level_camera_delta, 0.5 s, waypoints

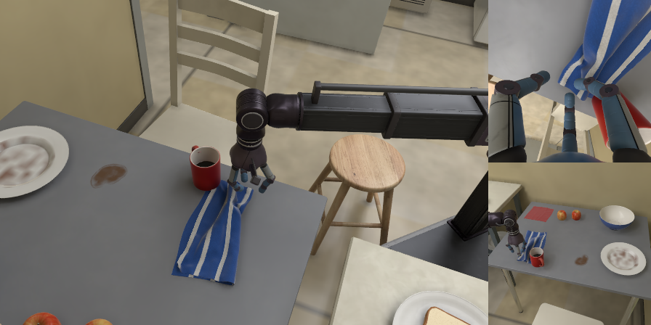R 46 839 701, 0 100 0, -94 0 34, 36, tips 0 -43 147, 15 8 146, -15 9 147. Camera 897, 4 73 68, 100 -5 0

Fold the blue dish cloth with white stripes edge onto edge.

R500540500t500500500i500500500m500500500
